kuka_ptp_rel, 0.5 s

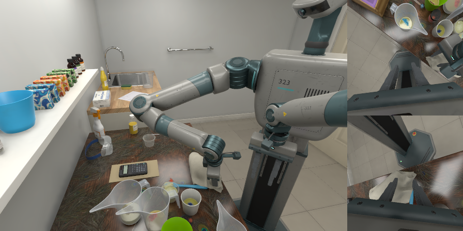R joints 65 49 -103 138 77 -82 -19, 256 -215 869, -38 -2 -92, 87 32 -37, 53. L joints 109 -3 -114 137 85 -59 137, 292 -38 1005, 0 0 -100, 0 -100 0, 46. Torso joints 796. Camera 862 -38 1508, -73 -50 -46, -56 83 0

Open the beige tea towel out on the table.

R: PTP_REL {A1 2.54, A2 0.60, A3 -1.39, A4 -0.37, A5 3.21, A6 1.20, A7 -21.38}
R: GRIP(48.9)
L: PTP_REL {A1 0.10, A2 0.05, A3 0.11, A4 0.02, A5 0.16, A6 -0.01, A7 -0.08}
SET_torso({t1 -0.9})
